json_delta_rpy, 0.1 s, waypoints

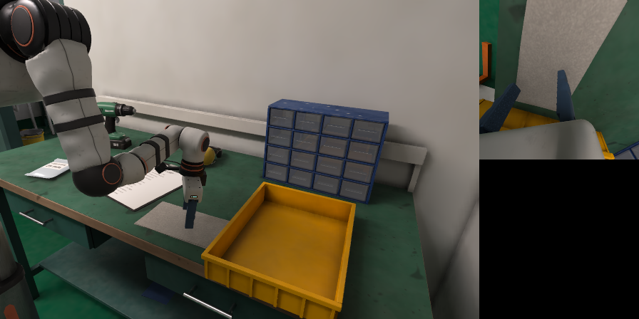R 306 -261 871, -8 11 -99, 76 65 1, 81. Camera -260 -701 1329, 83 40 -39, 45 -89 4

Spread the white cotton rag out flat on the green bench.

{"arm": {"position": {"x": -21.9, "y": -36.0, "z": 12.8}, "rotation": {"roll": -2.0, "pitch": -2.3, "yaw": 1.5}, "grip": 0.62}}
